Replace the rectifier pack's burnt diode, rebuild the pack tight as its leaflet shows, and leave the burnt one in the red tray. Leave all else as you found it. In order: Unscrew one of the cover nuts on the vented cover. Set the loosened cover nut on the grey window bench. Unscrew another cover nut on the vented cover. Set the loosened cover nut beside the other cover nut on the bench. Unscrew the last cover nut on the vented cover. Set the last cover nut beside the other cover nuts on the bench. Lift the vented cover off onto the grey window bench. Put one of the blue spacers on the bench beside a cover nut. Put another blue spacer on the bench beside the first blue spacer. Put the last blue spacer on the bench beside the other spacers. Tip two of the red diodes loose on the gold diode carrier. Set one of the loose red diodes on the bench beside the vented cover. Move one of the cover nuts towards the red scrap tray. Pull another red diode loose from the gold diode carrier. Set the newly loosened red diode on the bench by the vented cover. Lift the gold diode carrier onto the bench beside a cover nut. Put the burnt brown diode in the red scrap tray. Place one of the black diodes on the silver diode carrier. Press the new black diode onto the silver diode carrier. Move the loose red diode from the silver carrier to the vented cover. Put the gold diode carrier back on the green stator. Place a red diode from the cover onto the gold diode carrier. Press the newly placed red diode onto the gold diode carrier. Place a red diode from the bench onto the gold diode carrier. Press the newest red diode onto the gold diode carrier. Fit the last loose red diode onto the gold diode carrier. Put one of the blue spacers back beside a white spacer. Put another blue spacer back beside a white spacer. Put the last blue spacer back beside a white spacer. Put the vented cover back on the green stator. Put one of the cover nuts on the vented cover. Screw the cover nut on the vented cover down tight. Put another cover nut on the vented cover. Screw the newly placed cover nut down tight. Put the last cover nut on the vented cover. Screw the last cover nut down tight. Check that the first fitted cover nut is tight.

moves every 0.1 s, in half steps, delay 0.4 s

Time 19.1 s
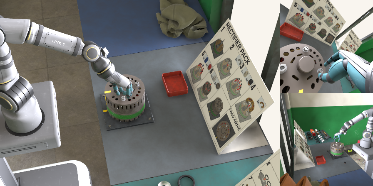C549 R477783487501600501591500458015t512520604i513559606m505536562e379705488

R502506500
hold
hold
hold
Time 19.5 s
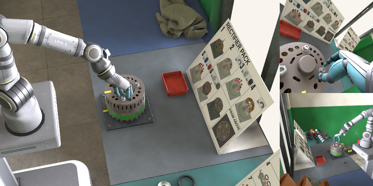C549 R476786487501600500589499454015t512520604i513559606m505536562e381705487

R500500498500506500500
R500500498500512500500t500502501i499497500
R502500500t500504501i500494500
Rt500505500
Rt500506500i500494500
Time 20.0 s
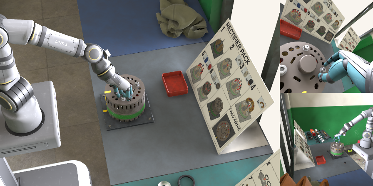C549 R476786487501600500589499454015t512520604i513559606m505536562e382705487

Rt500502499i500498499
Rt501507498i501493498
Rt501513496i502487496m500500498
Rt502518494i503483494m500500497
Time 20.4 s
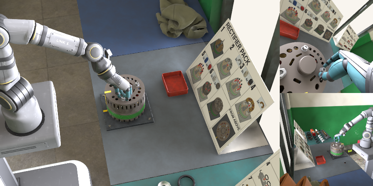C549 R476786487501600500587499450009t512524605i513554606m505536562e383705487

hold
Rm500500497
Rt501513495i502488495
Rt499510497i501490496m500500497
Rt499512496i502488495
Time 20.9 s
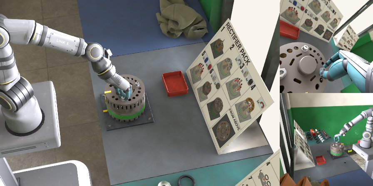C549 R477786487501600500587499450003t513527604i513549605m505537560e383705487

Rt499514495i502486494m500500497
Rt499516494i503484493
Rt499517494i503483493m500500498
Rm500501498
R500500496500494500500
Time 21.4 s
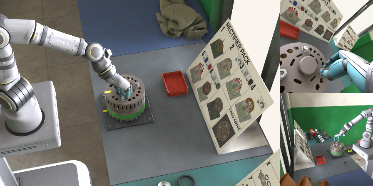C549 R477786487501600500587499450001t515529604i514548605m505537556e383705487

R500500496500486500500t499514495i500487494
R500500496500474500500t499511496i498491496
R500500496500466502500t500508497i498494497
R499500494500460500500t500506498i499495498
R499500494500458500500t500505499i500495499
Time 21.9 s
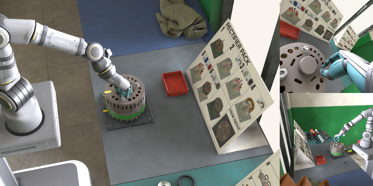C549 R477786488501600500587499451000t514530604i517546604m505537553e382705487

R499500494500458500500t500507498i501493498
R499502494500460500500t499510497i501490496
R499502494500466500500t498507498i501493497
R499500494500474500500t497504498i500495498
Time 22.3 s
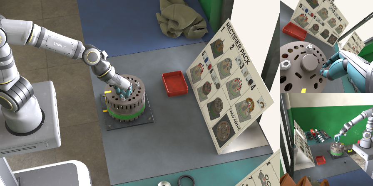C549 R477786488501600501595500469001t514529604i514548605m505538553e380705487

Rt496503499i500496499
Rt496505498i500494498
Rt497509497i502490496
Ri502489496
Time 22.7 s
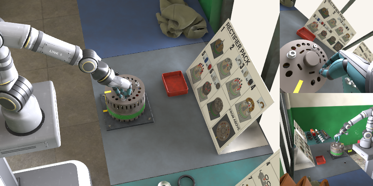C549 R477786488501600501600499495000t516530604i514548605m505538553e379704484

Rt497509497i502489496
R501500494t497508498i501491497
Rt499503499i500497499
Rt500499500i500501500
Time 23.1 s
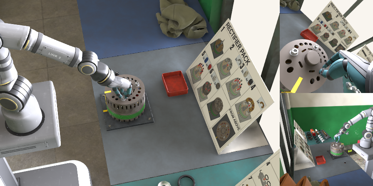C549 R477786488501600501600499499001t515530604i514548605m505538553e379704483

Rt500499500i500502500
Rt499498500i500502500
Rt499498500i500502500
Rt498493500i500506500m500500501
Rt496492500i499508500m500500503
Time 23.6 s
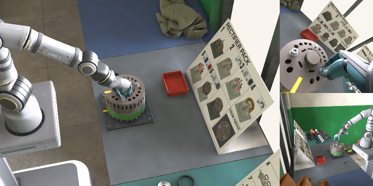C549 R477786488501600501600499499002t516529604i514549605m505538553e379704483

Rt496492500m500499505
Rt498497500m500500505
Rm500500505
Rm500500504
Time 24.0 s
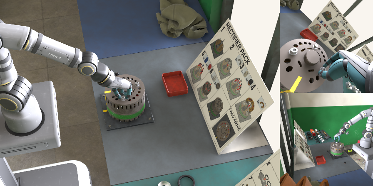C549 R477786487501600501600499499011t515523604i514555605m505538554e380704483

Rm500499503
Rm500500502
hold
Rm500500501
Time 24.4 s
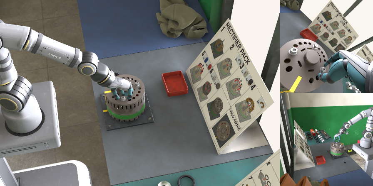C549 R477786487501600501600499499016t513519604i513559605m505537560e380704483

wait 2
R500490500
R500482498
R502474498
R502476500
R502482500
hold
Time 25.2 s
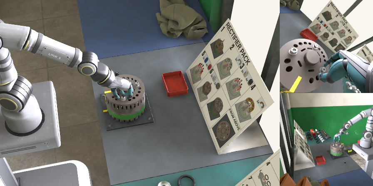C549 R477785488501600501600499499015t513520604i513559605m505536562e379704483

hold
hold
hold
Rt500497501i500505501m500500503
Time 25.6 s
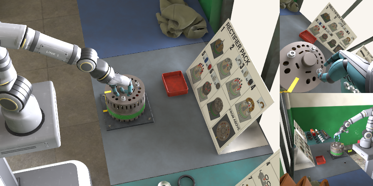C549 R477782487501600501600499499015t513520604i513559605m505536562e377705484

Rt499488502i502514502m499501517
Rt500478501i504523501m498519535
Rt500474498i505525498m499544538
Rt500480497i505517497m501547525
Ri504508498m502537509
Rm502518500
